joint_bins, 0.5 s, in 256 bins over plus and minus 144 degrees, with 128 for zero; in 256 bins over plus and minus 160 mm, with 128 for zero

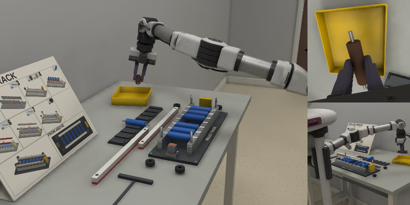R joints 15 103 93 46 88 89 30, 813 -434 923, 21 -4 -98, -98 2 -21, 20. Torso joints 530. Base. Camera 812 1077 1354, -4 -94 -34, -100 4 -1

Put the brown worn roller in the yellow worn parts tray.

129 126 129 128 130 125 133 0 128 128 128 128
